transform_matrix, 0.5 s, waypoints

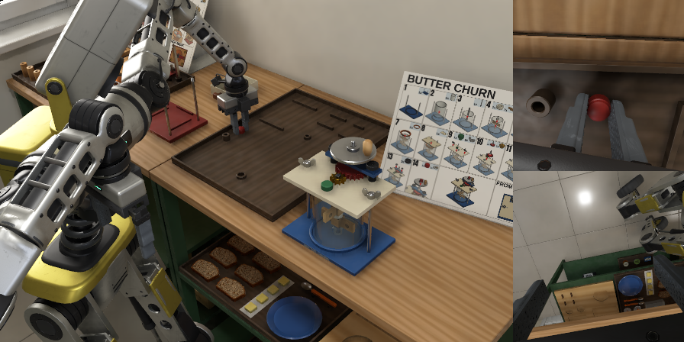R 250 -198 332, 0 0 -100, -91 41 0, 110. L 98 609 23, 0 0 -100, 59 81 0, 23. Base. Camera 756 -806 970, -33 75 -58, 93 35 -7
right matrix: -0.408 -0.913 -0.002 0.250 -0.913 0.408 -0.003 -0.198 0.003 0.000 -1.000 0.332; gripper: 0.110
left matrix: -0.809 0.588 0.000 0.098 0.588 0.809 -0.001 0.609 -0.001 -0.001 -1.000 0.023; gripper: 0.023
base: 0.000 0.000 0.000

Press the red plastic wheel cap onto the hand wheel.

right matrix: -0.408 -0.913 -0.002 0.249 -0.913 0.408 -0.003 -0.198 0.003 0.000 -1.000 0.332
left matrix: -0.817 0.577 0.002 0.129 0.577 0.817 0.002 0.597 0.000 0.003 -1.000 0.085; gripper: 0.000
